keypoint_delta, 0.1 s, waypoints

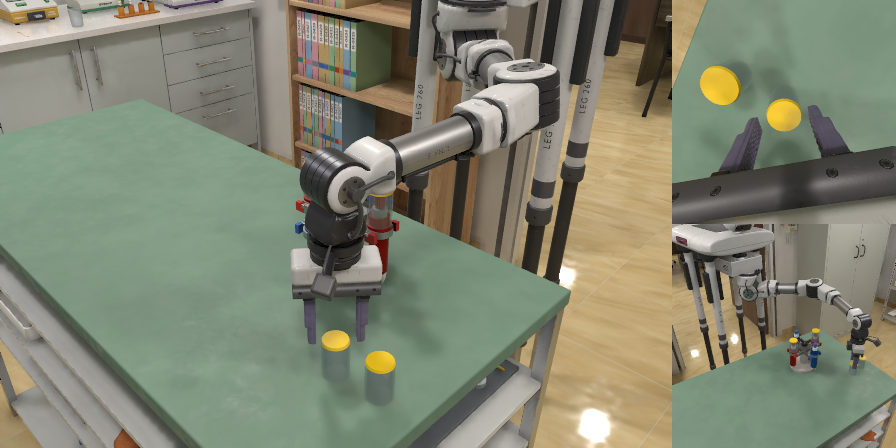R -2 538 648, 0 100 0, -100 0 -8, 54. Base. Camera 608, 0 50 87, 100 0 0

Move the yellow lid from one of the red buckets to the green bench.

R509425525498500512502500486 B500501500
